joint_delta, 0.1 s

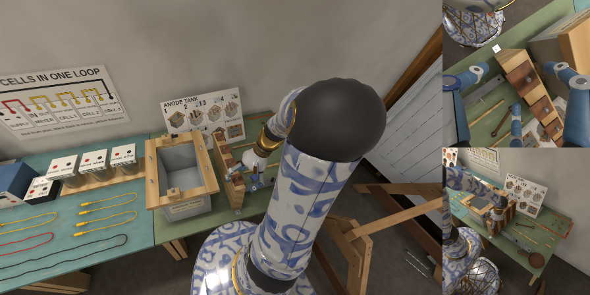R joints 28 8 2 131 24 53 -73, 349 -54 184, 0 36 -93, 87 46 19, 96, tips 0 -56 146, 49 28 147, -48 28 147. Torso joints 530. Base. Camera 15 128 773, 64 -19 -74, -29 -96 0

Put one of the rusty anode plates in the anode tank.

R500499500500500500500493t500506500i495498500m504497500 B500500500
